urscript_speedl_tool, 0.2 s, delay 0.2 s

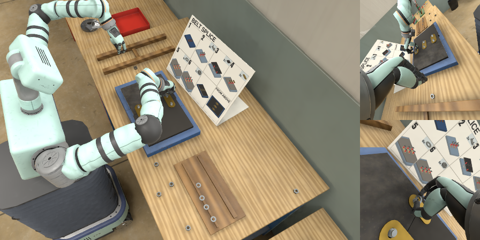R -54 982 791, 0 100 0, 82 0 57, 8, tips 14 24 90, 15 51 91, 6 36 60. L -276 884 965, -1 100 0, -78 -1 63, 0, tips 11 -40 102, 18 -37 104, 3 -41 105. Base. Camera 1887, 0 83 55, 100 0 0

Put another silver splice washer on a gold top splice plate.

speedl(in_tool([0.000, 0.003, 0.021, 0.00, 0.00, 0.00]), a=5) # right
rq_move(233) # right
set_thumb([0.000, 0.000, 0.000]) # right
set_index([0.000, 0.000, 0.000]) # right
set_middle([0.000, 0.000, 0.000]) # right
speedl(in_tool([0.000, 0.000, 0.000, 0.00, 0.00, 0.00]), a=5) # left
rq_move(255) # left
set_thumb([0.000, 0.000, 0.000]) # left
set_index([0.000, 0.000, 0.000]) # left
set_middle([0.000, 0.000, 0.000]) # left
set_base([0.000, 0.000, 0.00])
